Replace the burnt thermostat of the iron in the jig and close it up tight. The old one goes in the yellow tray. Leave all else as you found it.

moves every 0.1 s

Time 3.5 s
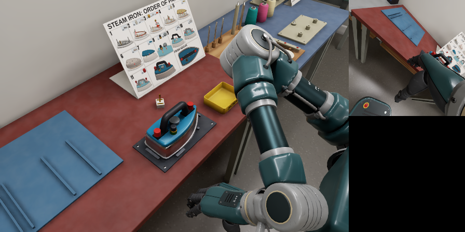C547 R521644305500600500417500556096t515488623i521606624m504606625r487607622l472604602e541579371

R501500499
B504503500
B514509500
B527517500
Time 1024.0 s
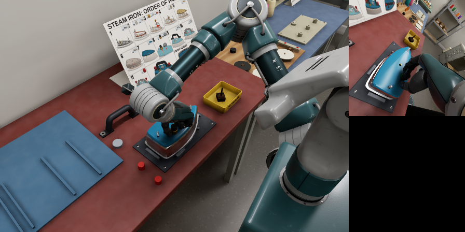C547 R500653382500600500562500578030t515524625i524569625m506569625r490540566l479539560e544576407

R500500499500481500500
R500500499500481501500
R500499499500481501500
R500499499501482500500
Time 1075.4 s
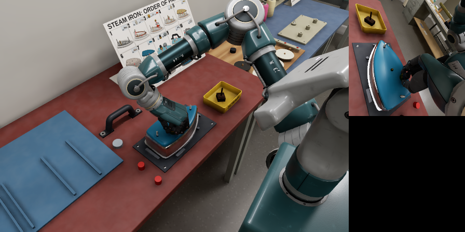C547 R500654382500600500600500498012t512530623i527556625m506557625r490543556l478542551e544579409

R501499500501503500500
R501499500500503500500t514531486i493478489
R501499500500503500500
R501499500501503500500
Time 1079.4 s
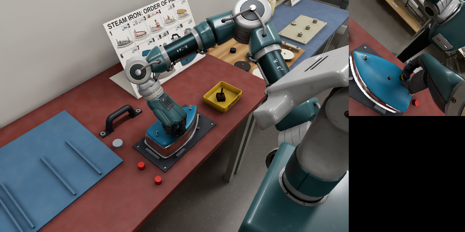C547 R500654381500600500582500443013t514529624i523557625m507556624r490543556l478542551e550580412

R502498501501502501500t514534485i496478490
R501498501501503500500
R500500499500499500500
hold
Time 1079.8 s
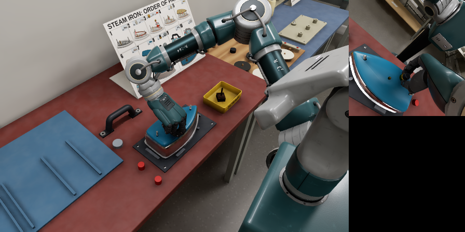C547 R500654381500600499583500444013t514529624i522557626m507556625r490543556l478542551e550581412

R501499499500500500500
hold
hold
R500499499500500500500
hold
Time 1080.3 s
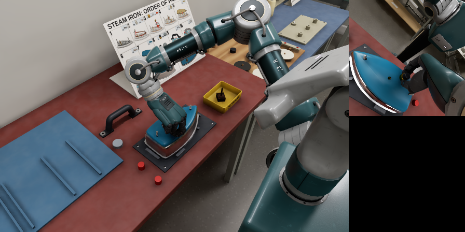C547 R499654381501600499583499444013t514529624i522558626m507556625r490543556l478542551e550581412

hold
R501500499
R500500499500500500500
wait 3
Rt511526490i498483493m499493497
Rt504509498i499494498m500498499
Rt500499500i499500500m500501500
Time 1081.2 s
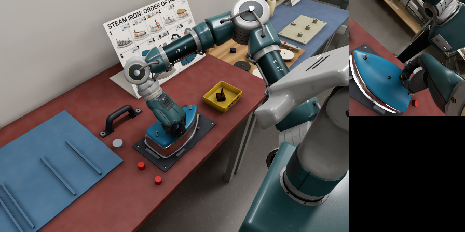C547 R499654381501600499583498444013t515529624i524558626m507555625r490543556l478542551e549581412

Rt500499500i499501500m500501500
Rt501498500i499502500m500502500
R500500498t501498500i500502500m500502500
Rt501496500i500507500m500507500r500499501l500499501
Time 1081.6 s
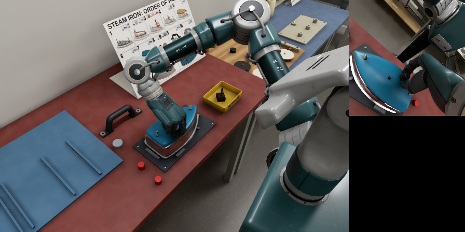C547 R499654381501600499583499444018t514526624i522560626m507558625r490543556l478542551e549581412

Rt501492500i500514499m500514500r500497503l501498503
Rt501488500i500520498m500516500r500498506l501498505
Rt500489500i501515499l500500504
Rt500492500i501504500m499505500r500500503l500500503
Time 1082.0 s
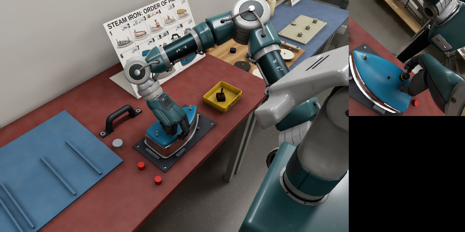C547 R499654381501600499583499444047t515515624i523579624m507575625r490540561l479540556e549581412

Ri501498501r500500502
Rt500499500r500500502l500500502
Ri500498500r500500502l500500502
R500499499t500502500r500500502
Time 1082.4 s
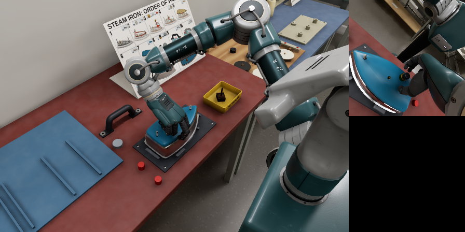C547 R499654381501600499583499444050t515512624i524577625m506576625r490540564l478540558e549581412

R501494499501499501500i500499500r500500502l500499502
R501488499501497501500t500504500
R501480499501494501500t500504500
R500475499501491500500t500504500
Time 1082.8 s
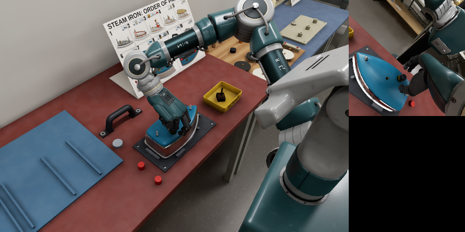C547 R500648382499600500586500449045t515516624i524576625m506576625r490540566l478539560e550579412

R497477499501487500500
R493483499500484500500
R490490499500482500500
R489495499501481500500
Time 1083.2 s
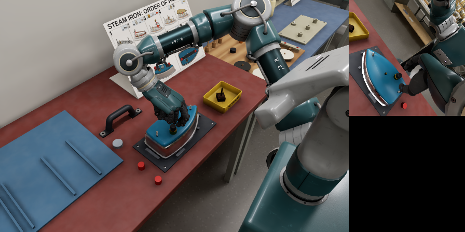C547 R496641382499600500596501472044t515517624i524576625m506576625r490540566l478539560e547576409

R488499499501481500500e484498491
R488500499500482500500
R489500500500482500500
R488501500500482500500
